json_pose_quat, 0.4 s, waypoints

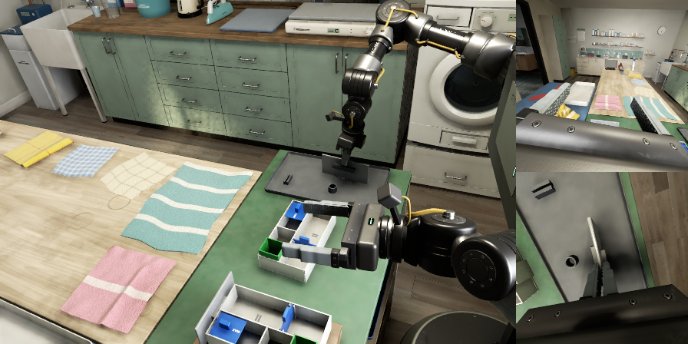R 514 -250 942, 15 -4 -99, -27 -96 -1, 5. L 516 413 1300, 100 -6 -7, -7 -98 -18, 110. Base. Camera 407 858 1769, 28 -74 -61, -96 -27 -11
{"right": {"position": [0.514, -0.250, 0.942], "rotation": [0.008, 0.988, -0.135, 0.079], "gripper": 0.005}, "left": {"position": [0.516, 0.413, 1.300], "rotation": [0.042, -0.726, 0.090, -0.680], "gripper": 0.110}, "base": [0.000, 0.000, 0.000]}

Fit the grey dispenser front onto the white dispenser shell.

{"right": {"position": [0.515, -0.246, 0.978], "rotation": [0.025, 0.945, -0.318, 0.074], "gripper": 0.000}}
